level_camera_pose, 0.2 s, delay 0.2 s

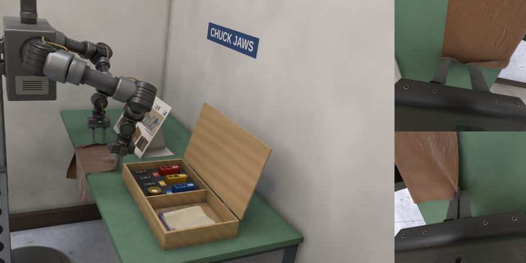R -274 846 1697, -20 97 10, 90 14 42, 2. L -417 839 1943, 1 100 1, -91 1 -42, 40. Base. Camera 880, 4 35 93, 99 -12 0
R431711674480597510590514542002 L396710736501600501409501458040 B500500500

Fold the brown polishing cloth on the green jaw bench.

R431711674480597510590514542000 L401712733501600501409501458040
